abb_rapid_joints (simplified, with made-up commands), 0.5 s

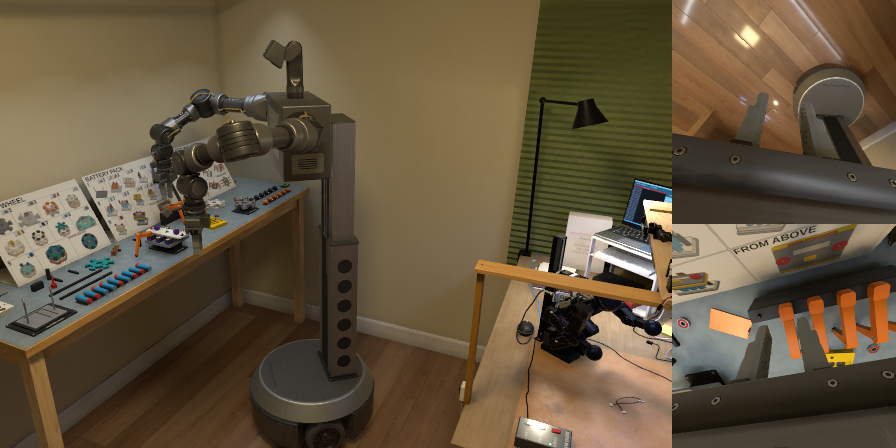R joints 94 44 -125 77 -58 10 -14, 560 -443 124, 0 0 -100, -65 -76 0, 29. L joints 106 52 -123 116 -67 0 -39, 447 370 201, 0 0 -100, -17 -98 0, 34. Torso joints 887. Base. Camera 444 2008 900, -25 -90 -36, -96 26 0
T_ROB_R: MoveAbsJ [93.9,43.7,-125.4,76.9,-58.5,9.8,-14.0], v10, fine, tool0;
T_ROB_R: g_MoveTo 29.1;
T_ROB_L: MoveAbsJ [106.1,52.4,-123.3,116.3,-67.4,0.0,-38.9], v10, fine, tool0;
T_ROB_L: g_MoveTo 34.2;
Set_torso [886.9];
Set_base [0.0,0.0,0.0];

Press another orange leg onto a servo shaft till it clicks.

T_ROB_R: MoveAbsJ [92.6,43.7,-125.8,75.7,-57.4,9.6,-15.2], v30, fine, tool0;
T_ROB_L: MoveAbsJ [106.0,52.3,-123.4,116.3,-67.4,0.0,-38.8], v10, fine, tool0;
Set_base [-0.2,0.0,0.0];
